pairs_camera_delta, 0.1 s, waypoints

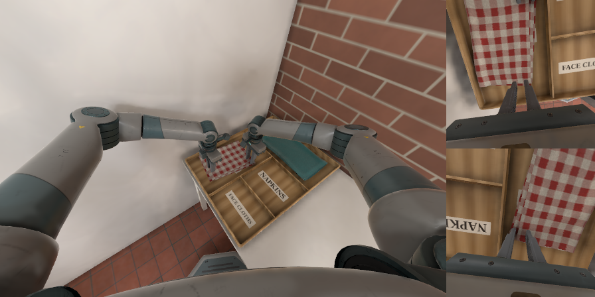R 153 62 916, 0 63 77, -55 -65 53, 28. L -60 98 826, 0 63 78, 55 65 -53, 20. Base. Head -7 51. Camera 1579, 0 -63 -78

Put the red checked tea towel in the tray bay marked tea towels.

R: position x=+0 y=+2 z=+2 rotation rx=+0.1 ry=+0.0 rz=+0.0 | L: position x=+0 y=+1 z=+0 rotation rx=-0.1 ry=+0.0 rz=-0.1 | base forward=+0 left=+0 turn_left=+0.0
